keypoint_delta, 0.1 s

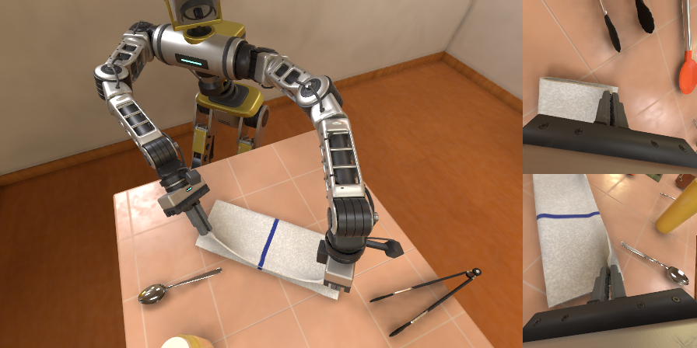R -148 589 256, 43 69 -58, -45 -40 -80, 6. L 152 585 130, 7 96 -27, -36 -23 -90, 3. Camera 628, -1 81 58, 100 2 0

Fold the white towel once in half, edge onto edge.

R498508499504500500499496493 L500507498499499496502501504
